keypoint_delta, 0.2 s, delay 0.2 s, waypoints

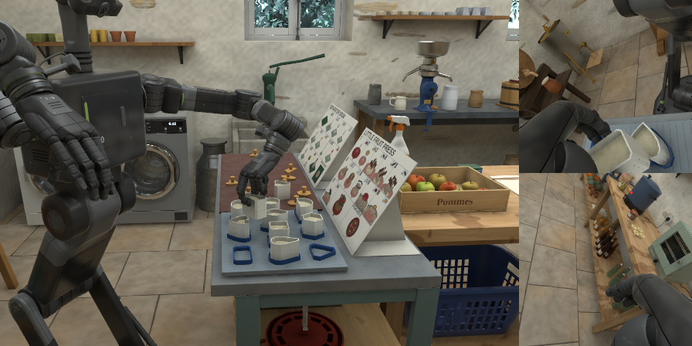R -278 225 628, 0 100 0, 89 0 -45, 96, tips 15 -12 123, 21 106 124, 4 106 125, -13 107 122, -28 104 102. L -15 446 1111, 0 100 -3, 79 2 61, 35, tips 15 -21 124, 24 -71 125, 6 -70 125, -10 -43 56, -22 -42 51. Base. Camera 587, 0 32 95, 100 0 0

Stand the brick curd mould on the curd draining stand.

R500500500500499501500499501 L481508432493499478503500522t501481496i499509498m500509497r500500500l500500500 B500500500
